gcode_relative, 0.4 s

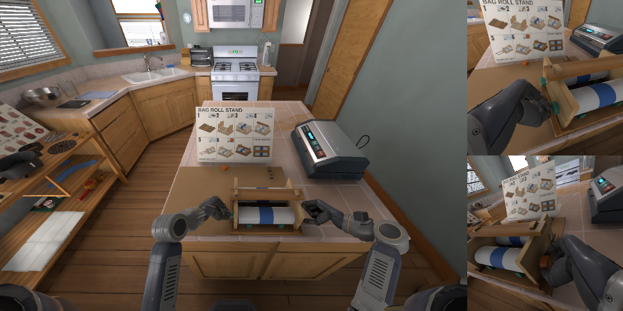R 401 -249 979, 2 79 -61, 100 -2 0, 7, tips 8 37 121, 14 72 124, 6 45 63, -10 43 56, -22 42 51. L 408 26 978, 1 -60 -80, -100 -1 -1, 0, tips 13 -39 124, 20 -47 124, 4 -49 125, -12 -51 122, -28 -53 109. Base. Head 0 41. Camera 116 0 1533, 75 0 -66, 0 -100 0

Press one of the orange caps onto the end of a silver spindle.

T1 G91 G1 X0.1 Y1.7 Z0.0 A0.0 B0.0 C0.0 S0.0
T2 G91 G1 X-0.7 Y-0.6 Z-0.5
T2 M100 (index) 1.3 -1.2 0.6
